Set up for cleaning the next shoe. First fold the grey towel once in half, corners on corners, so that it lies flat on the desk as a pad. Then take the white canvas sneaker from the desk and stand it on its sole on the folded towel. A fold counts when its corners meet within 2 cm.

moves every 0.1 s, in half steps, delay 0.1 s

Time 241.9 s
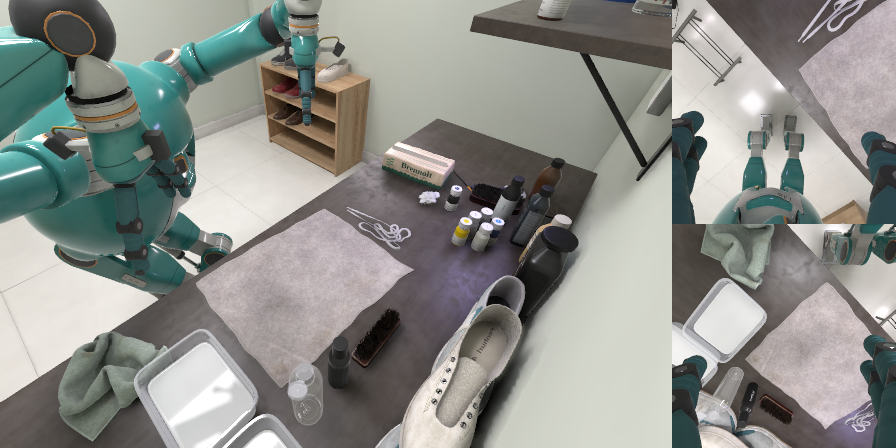C542 R442577334500600499494501600126t500425646i512574647m488574647e387555300 L487577437501600500507500400126t500575645i512426647m488426647e463552499

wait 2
R501500502503498501500
R501502506504496500500
R504504510507494500500
R503504512512490500500
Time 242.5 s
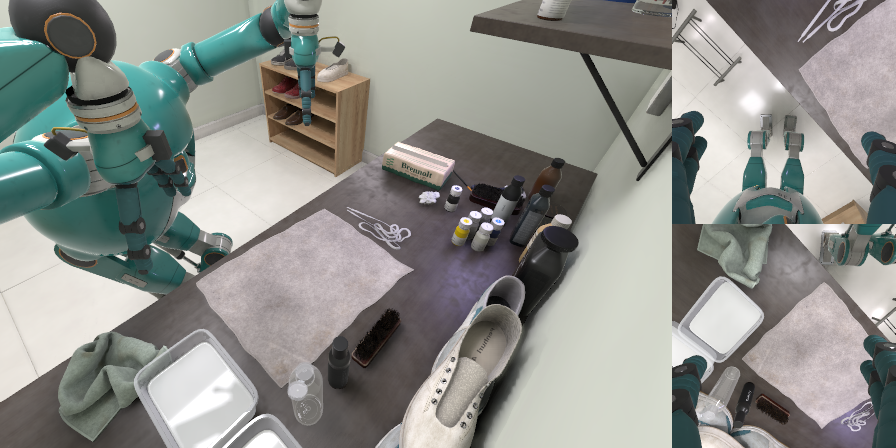C542 R443577335500600502492498600126t500425646i512574647m488574647e387555300 L487577437501600500507500400126t500575645i512426647m488426647e463552499

R505504516516488499500
R507504519518486498500
R509506522521484496500e500514496
R510504527526482496500e501518494
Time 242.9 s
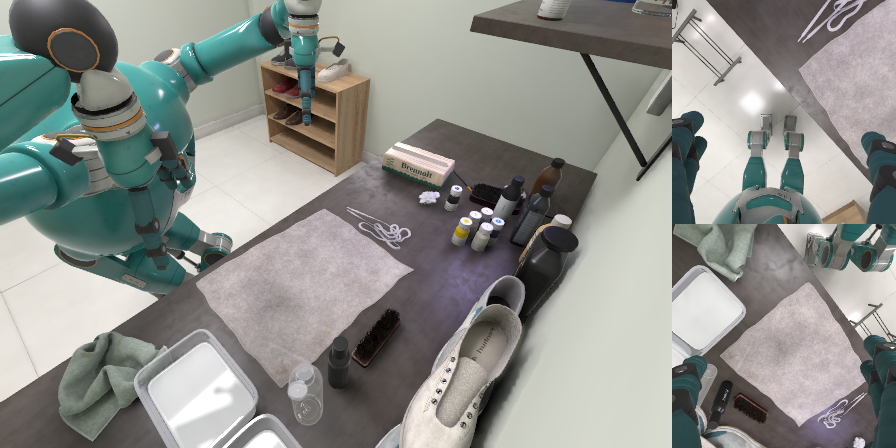C542 R444578339500599513482487598126t500425646i512574647m488574647e387556300 L487577437501600500507500400126t500575645i512426647m488426647e463552500

R511502529530480495500e499518494
R513498532531478493500e501516494
R515496535534478490500e499518494
R518492536537478488500e499520494
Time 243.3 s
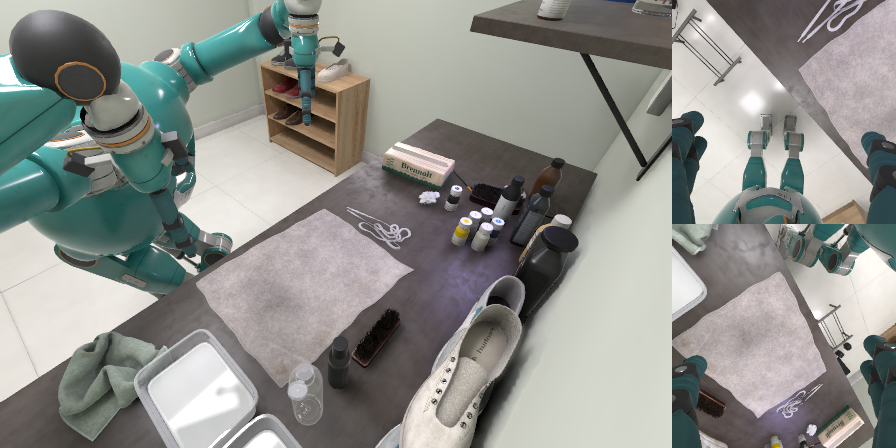C542 R447579346501594535467467588126t500425646i512574647m488574647e387560299 L487577437501600500507500400126t500575645i512426647m488426647e463552500

R521486537542478483500e499522494
R523480537545478481500e501522494
R528476534546480478500e501522494
R532470532548484475500e501526494
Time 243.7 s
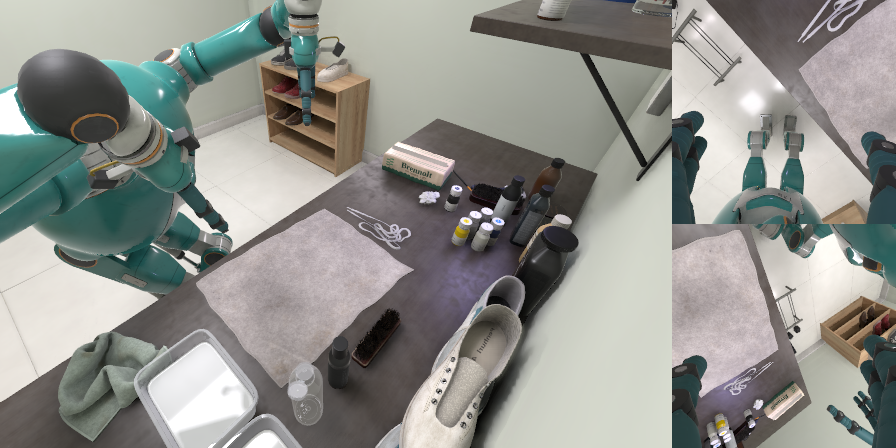C542 R452575355503578563448448568126t500425646i512574647m488574647e387564298 L487577437501600500507500400126t500575645i512426647m488426647e463552500

R536462527548486472500e503530493
R542456521551490468500e506530494
R547452515551494465500e504526495
R553450509554500462500e507528496
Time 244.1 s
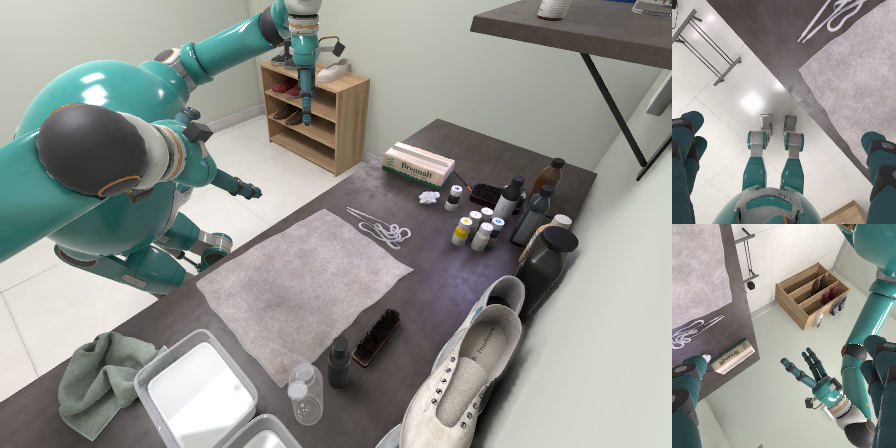C542 R460566361510549587430442541126t500425646i512574647m488574647e389570296 L487577437501600500507500400126t500575645i512426647m488426647e463552500

R559448501553506457500e511534495
R563450496550512455500e507532496
R561458492542518455500e505528497
R557470493534522457500e501524497
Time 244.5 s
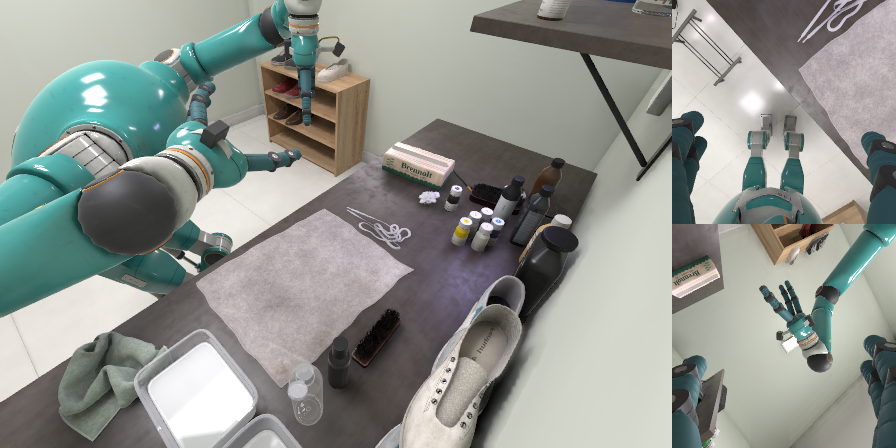C542 R473554361524508597414455525126t500425646i512574647m488574647e390576295 L487577437501600500507500400126t500575645i512426647m488426647e463552500

R552482496527528457500e499518498
R549496495518532461500e494516499
R546506495511536465500e490512499
R543516497505538471500e487514499
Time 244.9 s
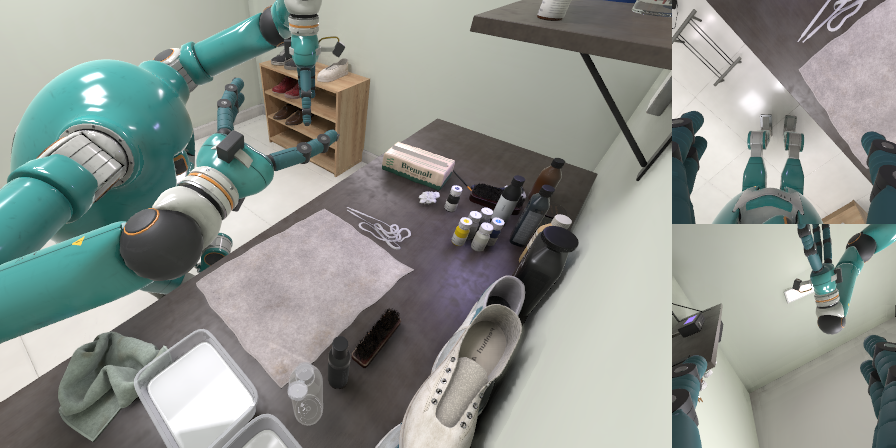C542 R485550359541482589410477537126t500425646i512574647m488574647e390580295 L487577437501600500507500400126t500575645i512426647m488426647e463552500

R540526496498540475500e486508500
R537534495492542479500e486508500
R535544492488542484500e486510500
R532548491484542489500e486508500
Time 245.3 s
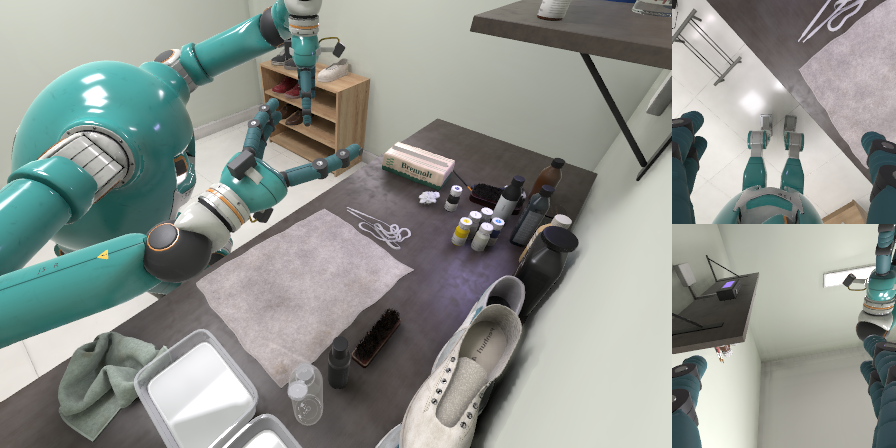C542 R494556358562474574422494563126t500425646i512574647m488574647e388582295 L487577437501600500507500400126t500575645i512426647m488426647e463552499

R532556487479542497500e487514499
R534558479480542506500e490518499
R536554470485540514500e500518500 Le500500500
R539546464496534524500e509524499
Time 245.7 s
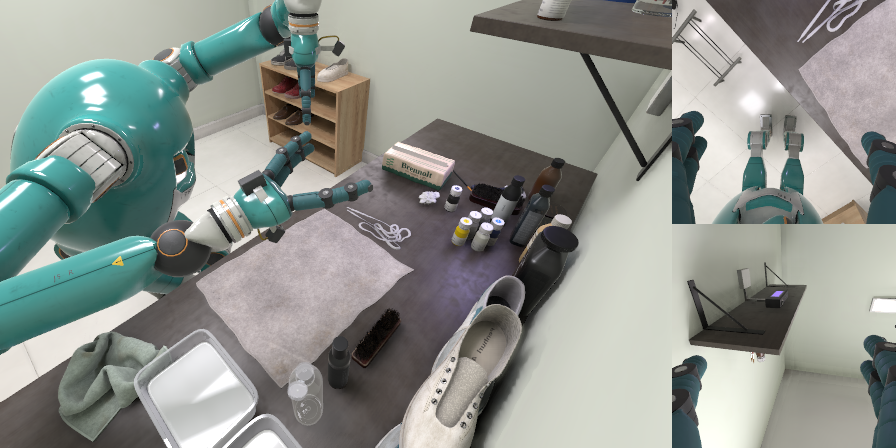C542 R502568354582482554445503584126t500425646i512574647m488574647e385585295 L487577437501600500507500400126t500575645i512426647m488426647e463551500

R538524467508524528500e519528500 Le501502497
R539506471522516531500e534526502
R539496483531508535500e544518503
R538500500535502541500e552510503
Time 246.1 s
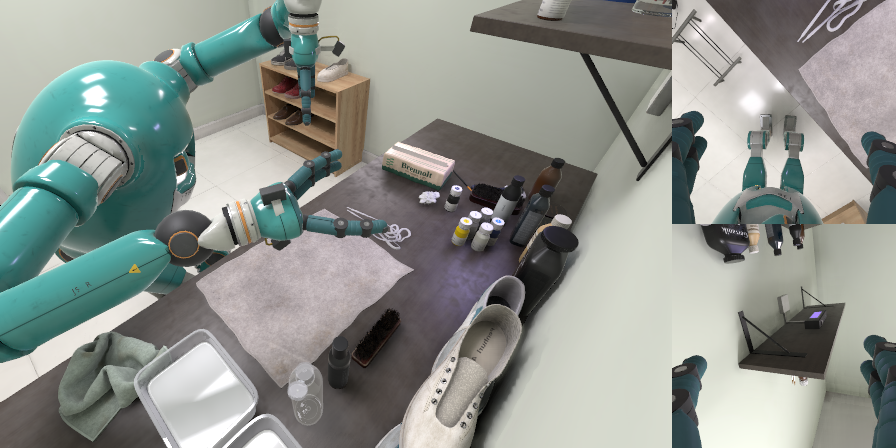C542 R511572347592497539461484591126t500425646i512574647m488574647e389590295 L487577437501600500507500400126t500575645i512426647m488426647e463552499

R537508524534498550500e563486506
R534524543529498562500e574458508
R525536548520502570500e570434513
R513542536509510570500e561420518
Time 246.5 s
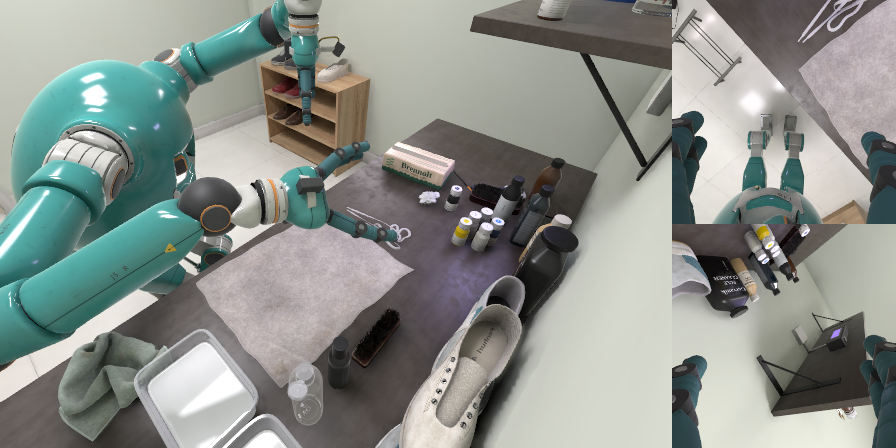C542 R519578354586529543478447581126t500425646i512574647m488574647e406584297 L487577437501600500507500400126t500575645i512426647m488426647e463552499

R503544517497518563500e547414522
R495542496488522560500e536408527
R484536475480522555500e525414529
R472528459471520549500e515426528
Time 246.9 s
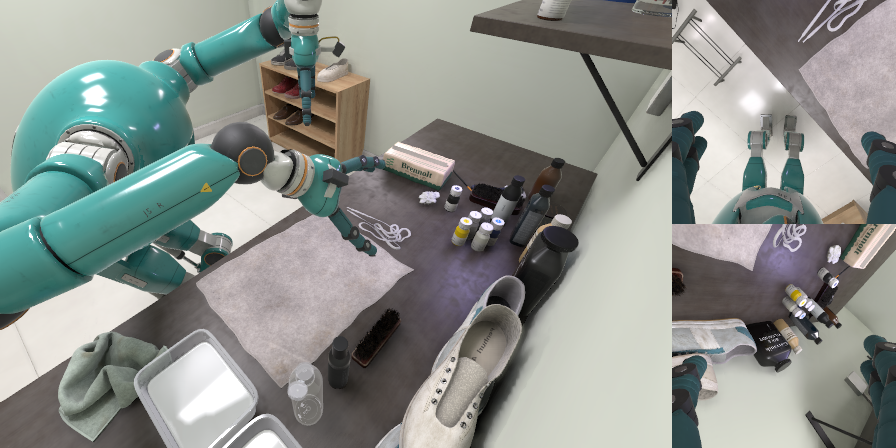C542 R519586355572562531509447584126t500425646i512574647m488574647e413570300 L487577437501600500507500400126t500575645i512426647m488426647e463552499

R463520448468514544500e510436527
R455512443469506541500e503444524
R449502442471498540500e497452521
R444500445474490538500e495460518
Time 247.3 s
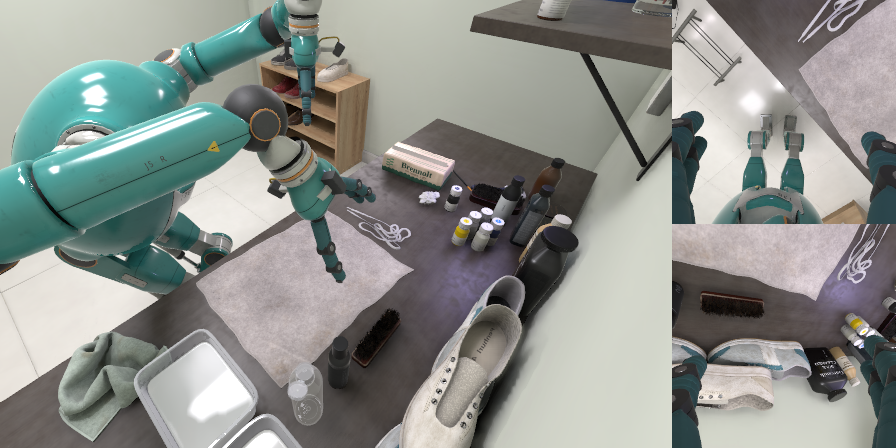C542 R510591344549586509529473592126t500425646i512574647m488574647e415556306 L487577437501600500507500400126t500575645i512426647m488426647e463552499

R443494451477486535500e492466514
R445490457482482532500e491472513
R449490464489480531500e493476511
R452490469492482529500e492480510
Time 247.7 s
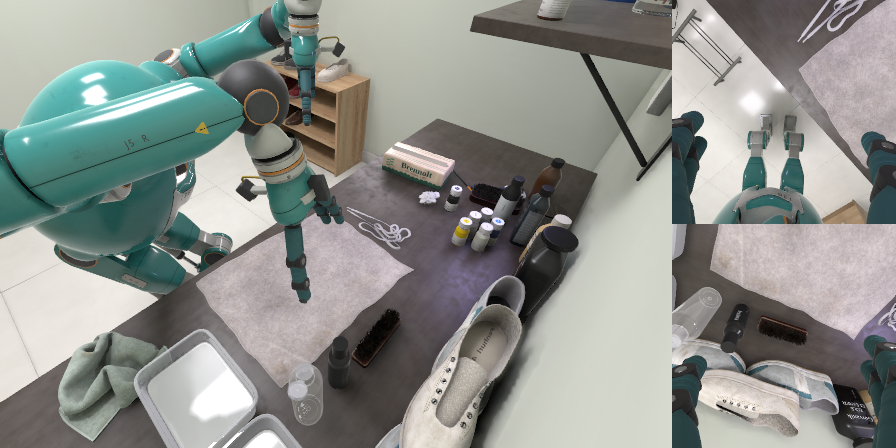C542 R497590333526597500523494597126t500425646i512574647m488574647e414550308 L487577437501600500507500400126t500575645i512426647m488426647e463552499

R455488474494482525500e491482508
R458488479497484521500e492486505
R465488482499486517500e493488504
R470490486500488514500e493490504
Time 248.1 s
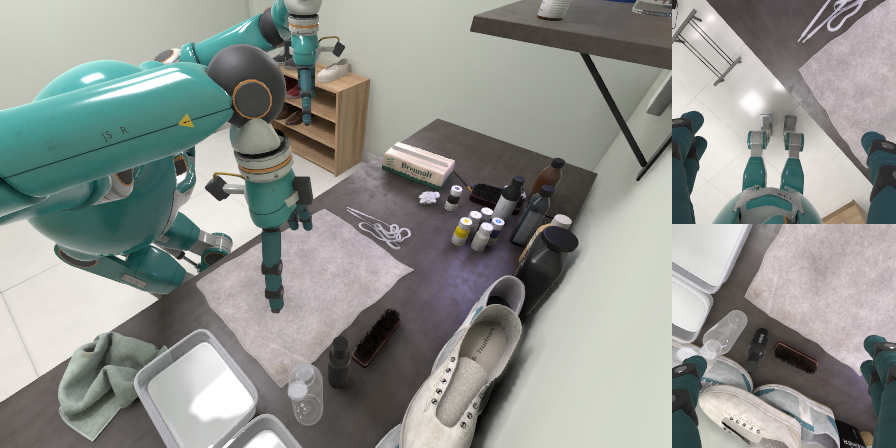C542 R487587328508600499509500600126t500425646i512574647m488574647e412546310 L487577437501600500507500400126t500575645i512426647m488426647e463552499

R476492489500490512500e495492503
R480492491501492509500e497494502
R484494493500492507500
R491496496500494504500
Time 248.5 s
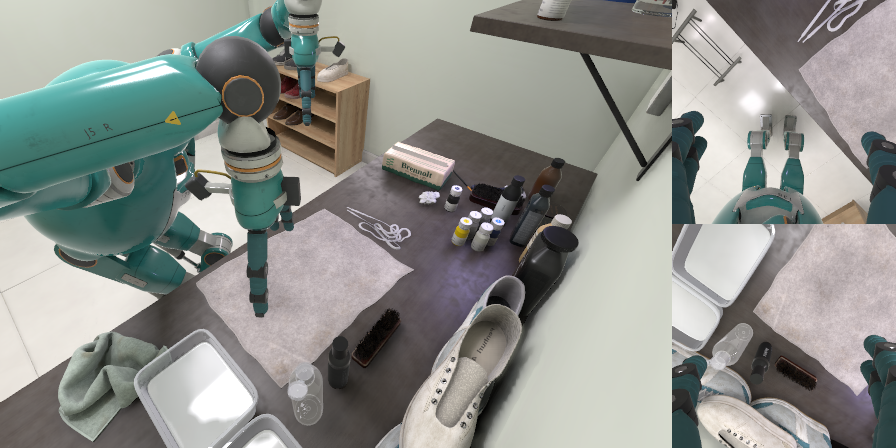C542 R483586326502600500503500600126t500425646i512574647m488574647e411545310 L487577437501600500507500400126t500575645i512426647m488426647e463552499

R496498498500498504500
hold
hold
R499512498t500502500i500498500m500498500 L485516476500514500500t500497500i500503500m500503500e495490496
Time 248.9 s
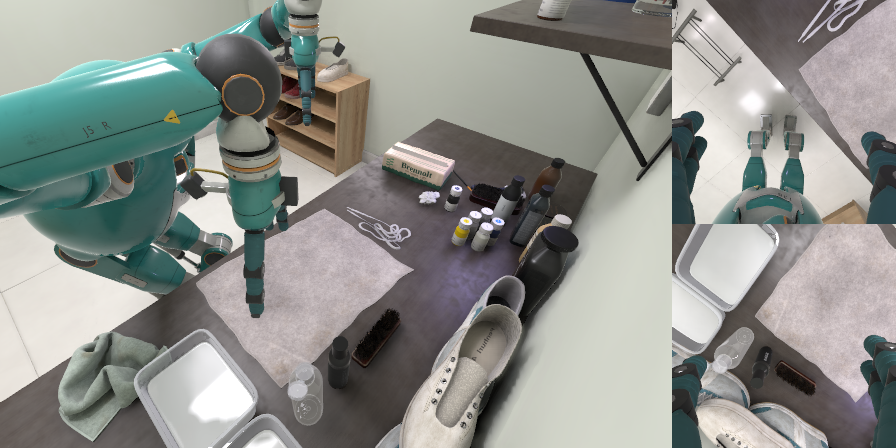C542 R482585325500600500501500600126t500425646i512574647m488574647e411545310 L487577437501600500507500400126t500575645i512426647m488426647e463552499

R500526496t500511500i500489500m500489500 L469534454500530500500t500489500i500511500m500511500e493482485
R501538490t500512500i500488500m500488500e494514490 L455548432500542500500t500488500i500512500m500512500e490476473
R501544490t500511500i500489500m500489500e488500496 L447556420500550500500t500489500i500511500m500511500e497488457
R500550488t500508499i500490499m500490499e487500494 L441562414500554500500t500492500i500511500m500511500e502512442
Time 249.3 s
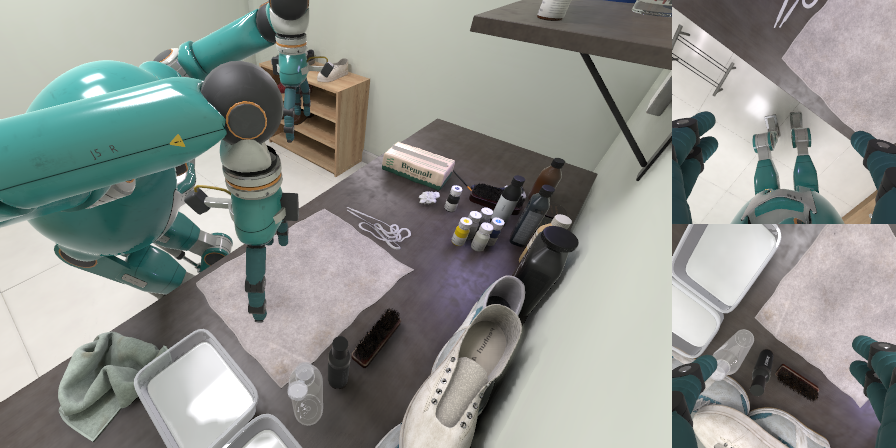C542 R482591324500600500502500600110t500436646i512563647m488563647e410547309 L479585426501600500483501401110t500564646i512437647m488437647e462549496

R500556488t500506500i500489500m500489500 L440564412498556501500t500494500i500511500m500511500
R500560488t500505500i500489500m500489500 L441564410498556501500t500495500i500511500m500511500
R499562487t500506500i500488500m500488500 L441564410498556501500t500494500i500511500m500511500
R499562487t500507500i500489500m500489500 L439564411498556501500t500493500i500511500m500511500
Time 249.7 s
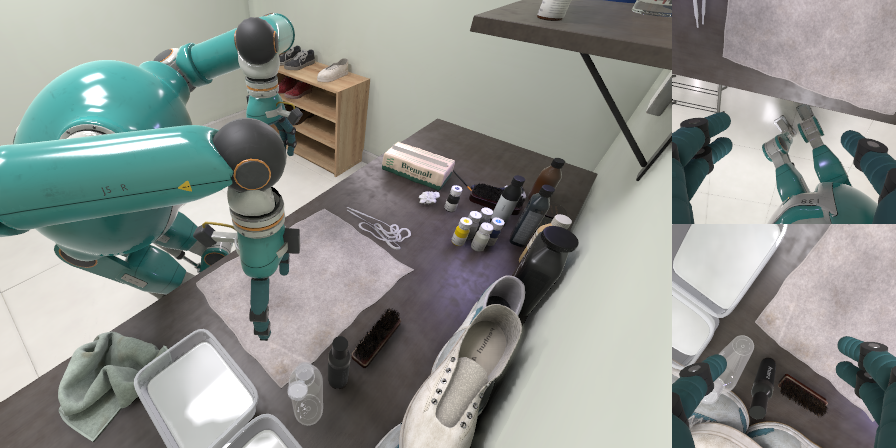C542 R482604322499600500501500600091t500443646i512551647m488551647e408548308 L467598407500600500445501417090t500557646i512449647m488449647e463553482

R500562486t500508500i500489500m500489500 L440564412498556501500t500492500i500511500m500511500
R500562486t500508500i500488500m500488500 L442564411499554498500t500492500i500511500m500511500
R499560487t500509500i500488500m500488500 L441564410497554499500t500491500i500512500m500512500
R500556488t500509500i500495500m500495500 L439564411498556501500t500491500i500505500m500505500
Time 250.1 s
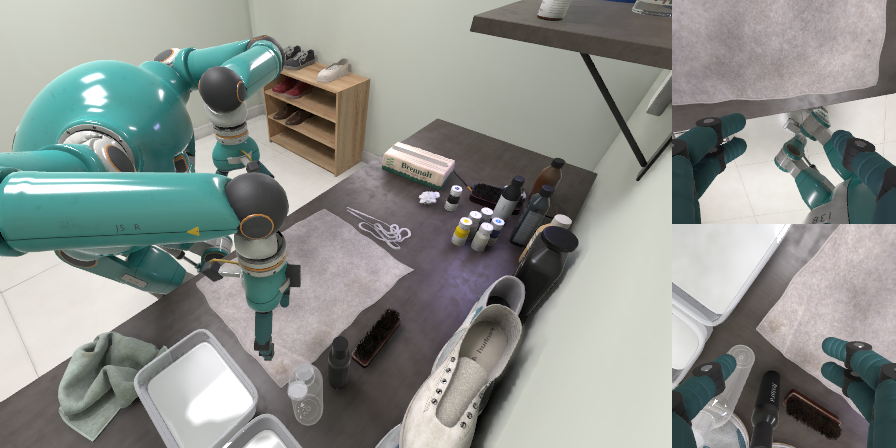C542 R481617319499600500501500600068t500452646i512538647m488538647e408549307 L454612388500600500416501446069t500548646i512462647m488462647e460561464

R501552490t500509500i500495500m500495500 L440564412498556501500t500491500i500505500m500505500
R499544491502500499500t500511500i500497500m500497500 L445560416499554498500t500490500i500504500m500504500
R499536491t500500499i500498500m500498500 L449556423499548498500t500500499i500502499m500502499
R500528493t500506499i500493499m500493499 L457544439497538499500t500494499i500508499m500508499
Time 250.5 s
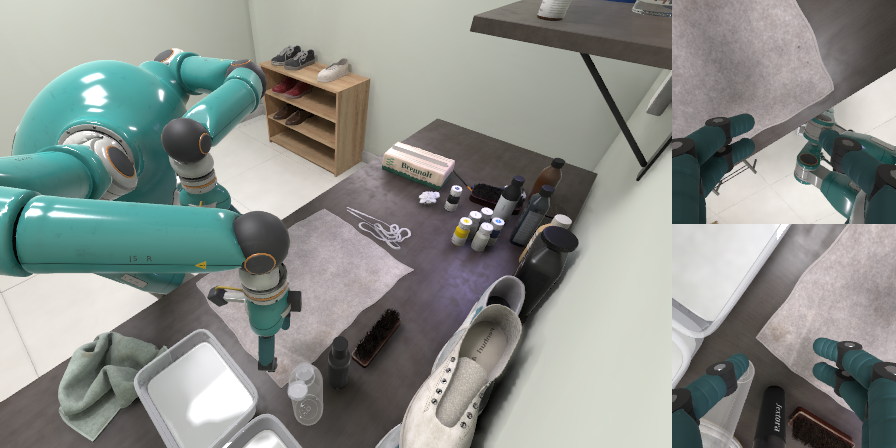C542 R481628316500600500502500600051t500463646i512532647m488532647e409551306 L441626369500600501401500484052t500537646i512468647m488468647e451569445

R500522496t500504500i500499500m500499500 L470532455498528501500i500501500m500501500
R502512499t500505500 L485516476500516500500t500495500
R500504500t500501500i500501500m500501500 L495506492499506498500t500499500i500499500m500499500
Rt500502500i500501500m500501500 Lt500498500i500499500m500499500
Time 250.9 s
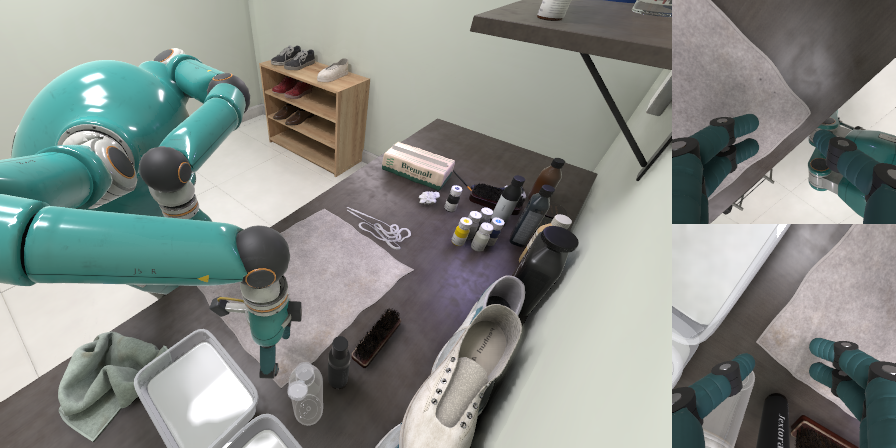C542 R481632316500600500501500600045t500467645i512529647m488529647e410553306 L436632361500600501400500502045t500533645i512471647m488471647e443574435

Lt500498500
R500504500 L500502500
R501518502 L500516500
R503536501 L501534502
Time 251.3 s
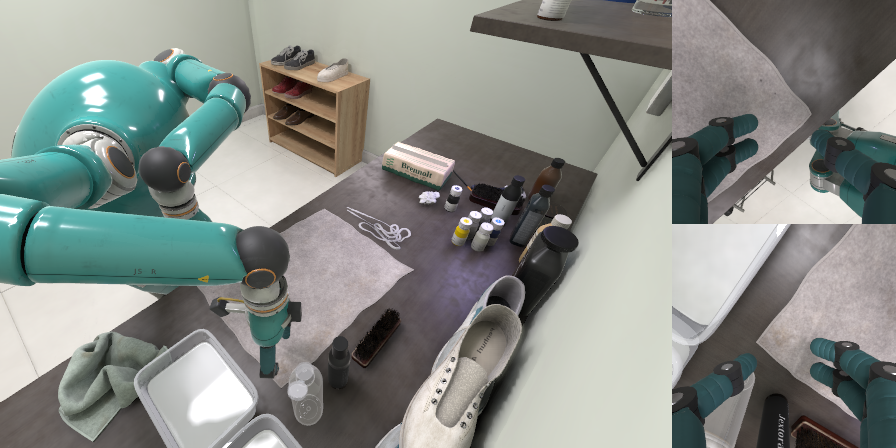C542 R481632316500600500502500600044t500468645i512530647m488530647e410552306 L436632361500600500400500502044t500532645i512471647m488471647e443574435

R503546501 L503546501
R503546501 L502548499
R503542501 L500542500
R502536499 L501536502
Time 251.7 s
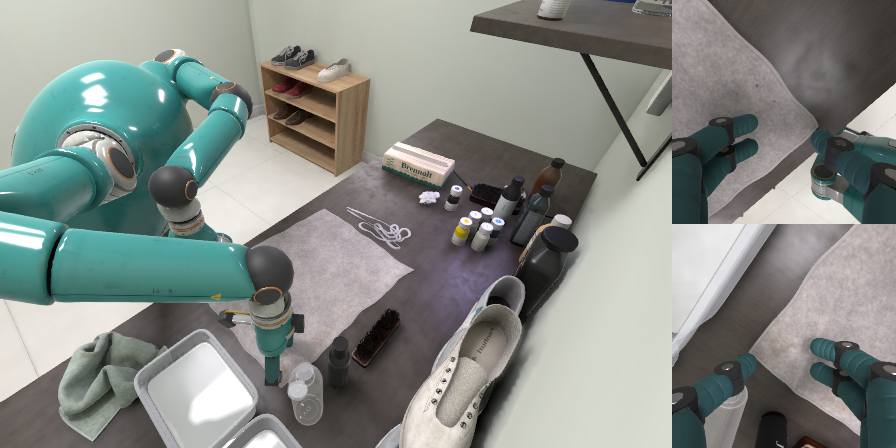C542 R482642316500600500502500600044t500469645i512530647m488530647e412557304 L436642361500600500400500502044t500531645i512470647m488470647e443578435

R502528499 L501528502
R503518501 L500520500
R501510502 L500510500
hold
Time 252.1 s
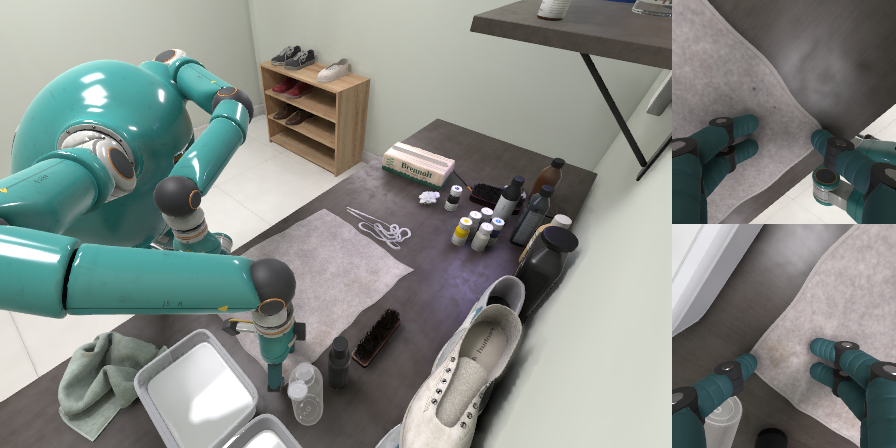C542 R482647316500600500501500600044t500469645i512529646m488529646e414561303 L437646362501600500400501502043t500531645i512471646m488471646e443581435

L500510500i500499501m500499501
hold
Rt500504500i500496500m500497500 Lt500496500i500503501m500503501
R501504502t500505500m500496500 L503506501i500504501m500504501
R500504504i500495500 L504504500t500495500i500504500
R500504504t500505500i500495500m500496500 L504504500t500495500i500505500m500504500
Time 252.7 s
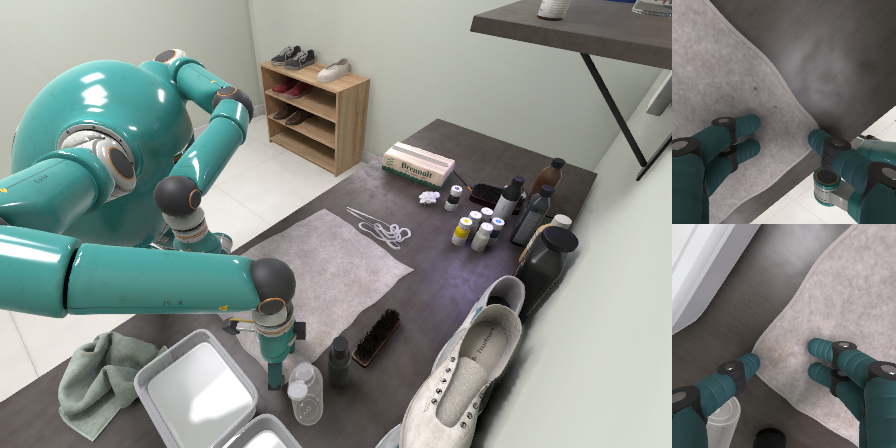C542 R482647316500600501501499600038t500472645i512527646m488527646e414561303 L437646362501600500400501502038t500528645i512473647m488473646e443581435

R500504504t500505500m500496500 L504504500t500496500i500505500m500505500
R499504506t500505500i500496500m500496500 L507504500t500496500
R500504507t500505500i500496500 L507504500t500496500i500505500m500504500
R500504507t500505500i500496500m500496500 L504504500t500496500i500504500m500504500
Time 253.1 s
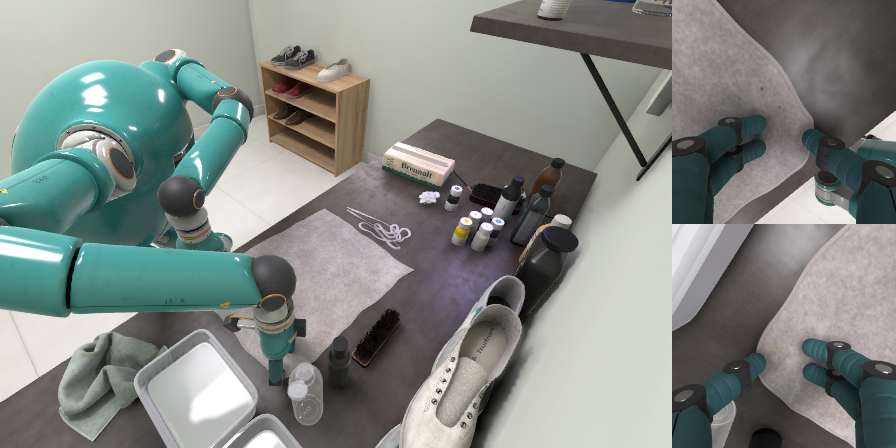C542 R482647318500600500502500600029t500477645i512523646m488523646e414561303 L439646361501600500400501502028t500523645i512478646m488478646e443581435

R500504507t500505500i500496500 L504504500t500496500i500504500m500504500
R500504507t500505500i500496501m500497501 L506504501t500496500i500504500
R500504507t500505500i500496501m500497501 L507504500t500496501i500504501m500503501
R500504507500498500500t500504500i500496500m500497501 L507504500t500496500m500503501
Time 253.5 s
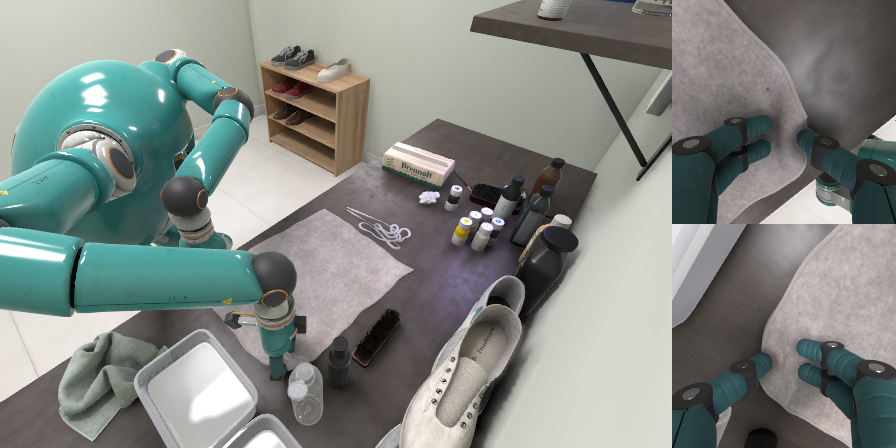C542 R482647319500600500502500600019t500482645i512518646m488518646e414562303 L440646361501600500400501502019t500519645i512483646m488482646e444582436

R500504507t500504500i500495500m500496500 L507504500t500495500i500503501m500503501
R500504507t500504500i500495500m500496500 L507504500t500494500i500504501m500503501
R500502507500502500500t500504500m500496500 L507502500501498502500i500504501m500503501
R505488508500506500500t500504500i500496500 L510488505501494502500t500495500i500504501m500503501
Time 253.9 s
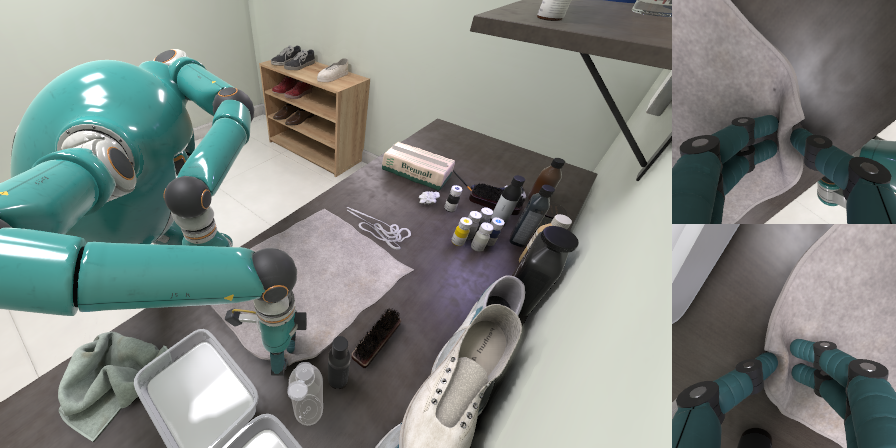C542 R482647320500600500501500600009t500487645i512512646m488513646e414562303 L441646361500600500400500502008t500513646i512488646m488488646e444582436

R510470512500510500500t500504500i500496500m500497500 L512470511500490500500t500495500i500505500m500504500
R514454515500514500500t500504500i500495500m500496500 L516454514500486500500t500495500i500506500m500505500
R515448517500516500500t500505500i500495500 L517448515500484500500t500495500i500506500m500505500
R516452514500514500500t500505500i500495500m500496500 L516452514500484500500t500494500i500506500m500506500
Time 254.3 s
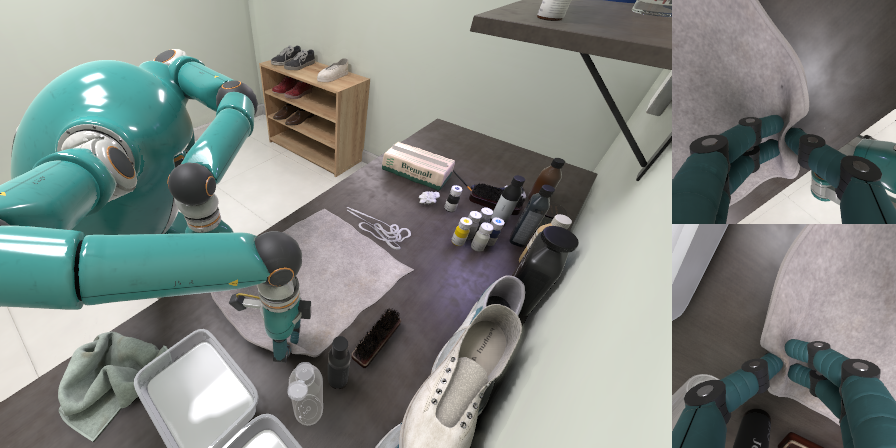C542 R485639323500600500509500600001t500491645i512508647m488510646e415562303 L444639364500600500400500493001t500509646i512492648m488491647e446578438

R514462510500512500500t500505500i500494500m500496501 L512460511500488500500t500497499i500508499m500507499
R507478507500508500500t500506499i500493499m500496500 L507476507501492502500m500508499
R502492503t500502499i500492499m500494500 Lt500493497i500506497m500505498
Ri500496498m500493499 Lt500488495i500508495m500507496
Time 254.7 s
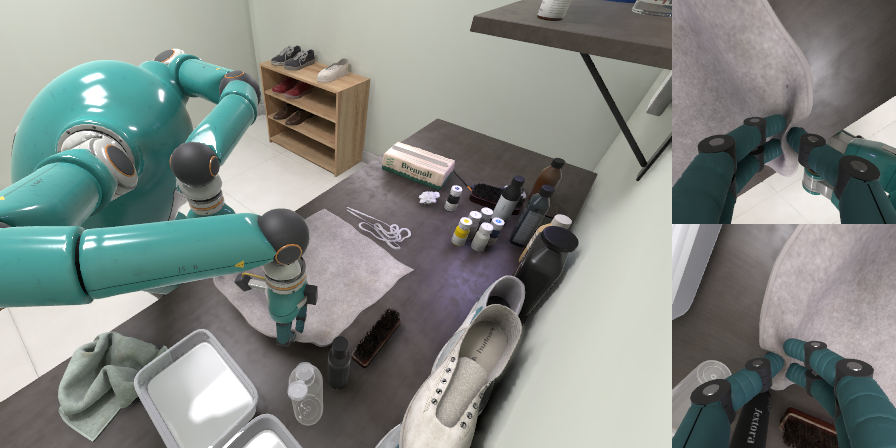C542 R487633325500600500517500599000t500492647i512508649m488508647e416564303 L446632366500600500401500485000t500511648i512494649m488493648e448574440

Rm500493499 Lt500483493i500511494m500509495
Rt500509497i500493497m500496498 Lt500483492i500513494m500511494
Rt500514495i500490496m500494496 Lm500511495
Rt500517493i500487495m500491495
hold
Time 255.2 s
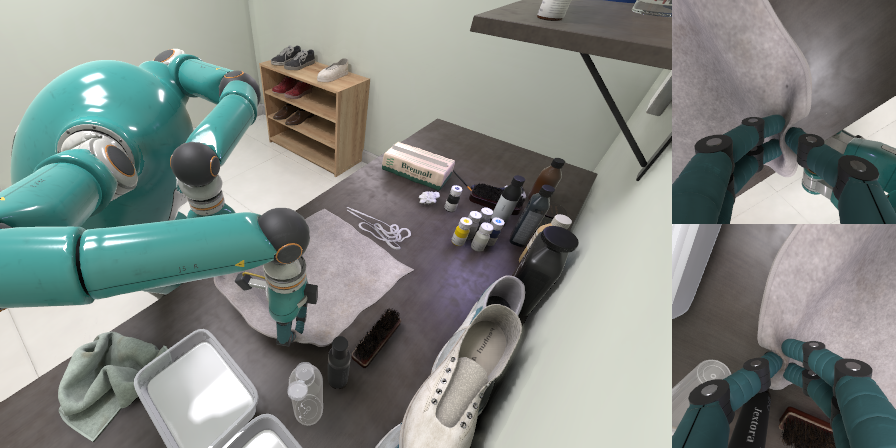C542 R487633325500600500517500599000t500491647i512506648m488506648e416564303 L446632366500600500401500485000t500509647i512493648m488493648e448574440

hold
Ri500487494
R510490508500512500500 L508490509500488500500
R524472523500534500500 L525472525500466500500
R540456537497554499500 L542456537500446500500
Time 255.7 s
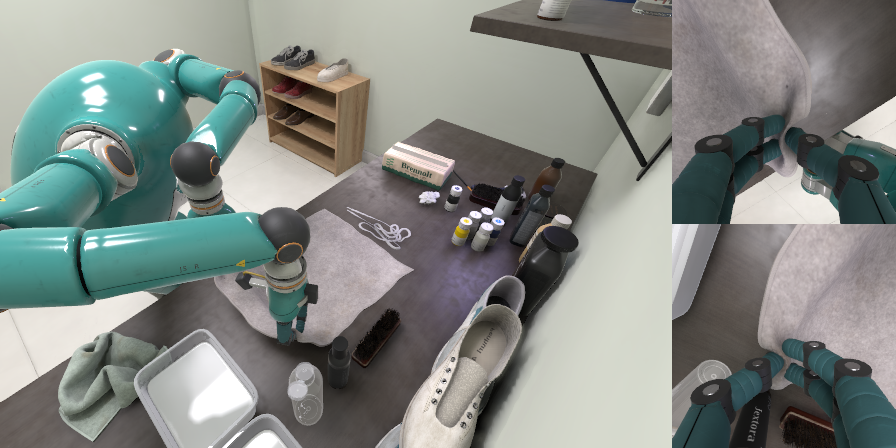C542 R488632326500600500520500598000t500492647i512507648m488506648e417565302 L447631366500600500402500482000t500509647i512493648m488493648e448573441

R549448547497566499500 L549448545500434500500
R552446550499570498500 L551448548502430499500
R552450550499572498500e578530534 L552452550503428501500
R551464551497574499500e571500538 L552462550501428502500
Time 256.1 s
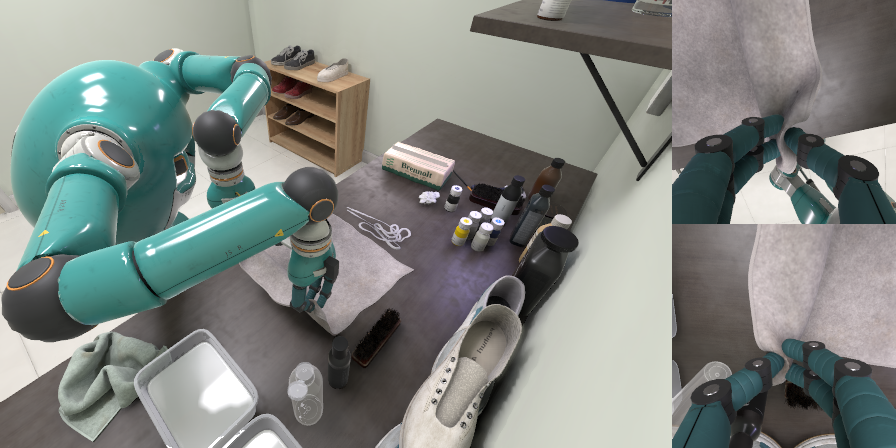C542 R497621335500600500561500579000t500492647i512506648m488506648e430579305 L457621375500600500419500441000t500509647i512493648m488493647e454567450

R554480551500574500500e562486539 L554478551500426500500
R552498550499572498500e555492539 L552498550500428500500
R551512548499572498500e553504540 L551514548503428501500
R551532551499574498500 L551532548503428501500e519508542
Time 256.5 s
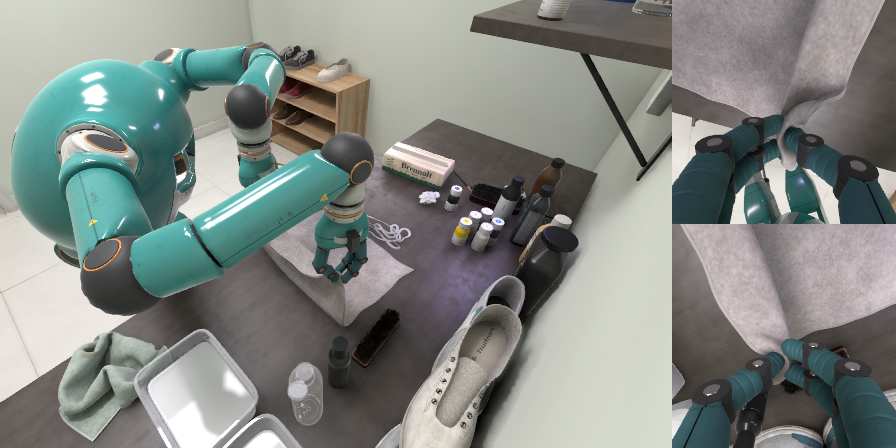C542 R508617346500600500593500537000t500492647i512506648m488506648e444579313 L468616386500600499461500408000t500509647i512493648m488493647e459563460

R552546550499574498500 L551548548500428500500
R554556551501572497500 L552556550500428500500
R551566551499572498500 L551566551502428499500
R550560549498564497500 L549560547502436499500
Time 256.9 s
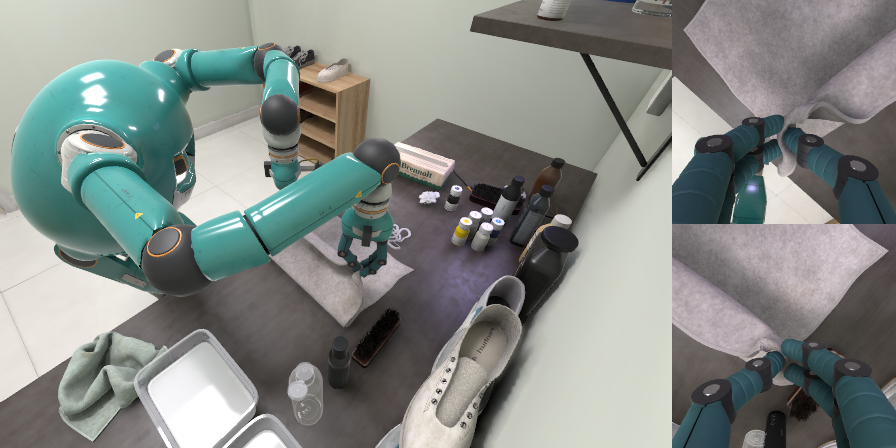C542 R519626357499600500599501484000t500492647i512506648m488506648e455584323 L479625397500600500514500401000t500509647i512493648m488493647e464567469

R549552547499548498500 L548554546500452500500
R544540543501512497500 L545540542500486500500
R538526538502468499500 L540526537500532500500
R535514533502438499500 L535514533500562500500
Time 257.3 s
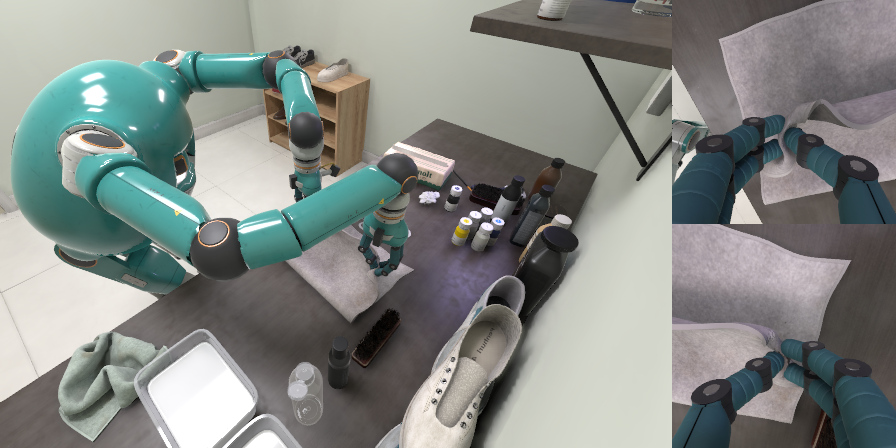C542 R530637367499600500588501453000t500492647i512506648m488506648e464590334 L489636406500600500545500411000t500509647i512494648m488493647e467573477

R534508531502430499500 L532510532499572498500
R525508525500444500500 L525508525499556498500
R512504511499472498500 L512504511500526500500
hold
